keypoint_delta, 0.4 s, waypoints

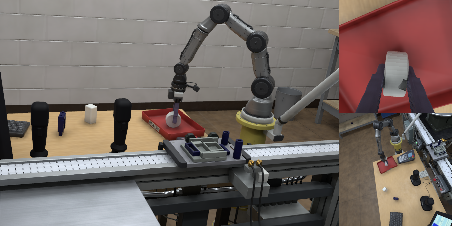R 117 800 1972, 0 100 0, 6 0 -100, 30. Camera 842, 4 37 93, 99 -12 0

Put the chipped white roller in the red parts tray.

R501500500498500535502500465
